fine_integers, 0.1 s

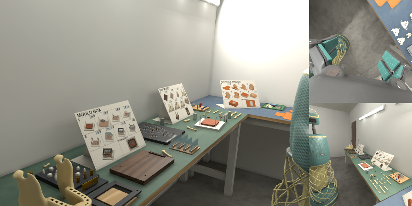R 579 -437 1321, 0 0 -100, 0 -100 0, 112. Base. Camera -1359 871 1487, 97 3 -22, 4 -100 4
57861,-43748,132081,-31395,-1,-12,11191,0,0,0

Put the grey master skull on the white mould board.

57916,-43724,132080,-31412,0,3,11194,1192,0,1
